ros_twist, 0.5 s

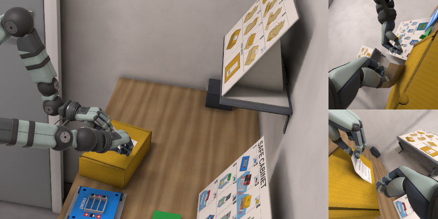R 686 53 896, 20 34 -92, 60 70 39, 0, tips 12 35 103, 18 42 105, 4 41 105, -11 42 103. L 619 143 896, 78 6 -62, -61 30 -74, 0, tips 13 -34 104, 20 -46 105, 6 -43 105, -9 -35 51. Base. Camera 894 -1083 1812, -7 84 -54, 98 15 10

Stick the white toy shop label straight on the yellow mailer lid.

right_twist: {linear: {x: 0.006, y: 0.036, z: -0.003}, angular: {x: 0.00, y: 0.00, z: 0.00}}
right_gripper: {position: 0.000}
right_thumb: {thumb_x: 0.000, thumb_y: 0.000, thumb_z: 0.000}
right_index: {index_x: 0.000, index_y: 0.000, index_z: 0.000}
right_middle: {middle_x: 0.000, middle_y: 0.000, middle_z: 0.000}
right_ring: {ring_x: 0.000, ring_y: 0.000, ring_z: 0.000}
left_twist: {linear: {x: -0.001, y: -0.001, z: 0.001}, angular: {x: 0.00, y: 0.00, z: 0.00}}
left_gripper: {position: 0.000}
left_thumb: {thumb_x: 0.006, thumb_y: -0.032, thumb_z: -0.013}
left_index: {index_x: -0.004, index_y: 0.016, index_z: -0.008}
left_middle: {middle_x: -0.002, middle_y: 0.013, middle_z: -0.007}
left_ring: {ring_x: 0.000, ring_y: 0.002, ring_z: 0.000}
cmd_vel: {linear: {x: 0.000, y: 0.000}, angular: {z: 0.000}}
